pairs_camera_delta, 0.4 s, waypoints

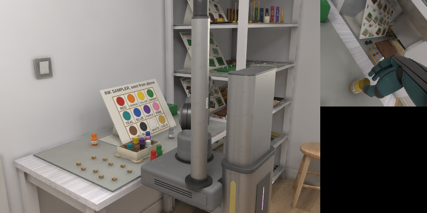R 271 20 1806, 2 97 25, 41 -24 88, 21, tips 13 22 104, 18 56 105, 4 56 106. Base. Camera 559, -2 -97 -25

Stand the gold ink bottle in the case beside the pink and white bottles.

position x=+0 y=+17 z=+4 rotation rx=+0.3 ry=+0.6 rz=+0.3 grip=-18 thumb thumb_x=+0 thumb_y=+4 thumb_z=+0 index index_x=+0 index_y=-4 index_z=+0 middle middle_x=+0 middle_y=-3 middle_z=+0 | base forward=+0 left=+0 turn_left=+0.0
